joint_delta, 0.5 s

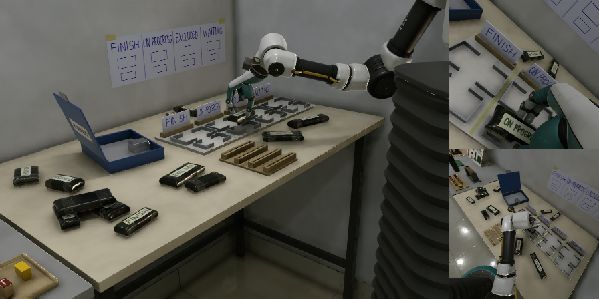R joints 9 25 98 1 -78 44, 472 -434 73, 0 1 -100, 76 -66 0, 32, tips 15 23 124, 24 70 125, 7 70 125, -10 43 56, -22 42 51. Torso joints 391. Base. Camera 589 896 476, -4 -93 -37, -100 6 -3

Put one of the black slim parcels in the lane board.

R487504461481532539486t502521494i498489498m500490497r500499500l500500500 B500500500
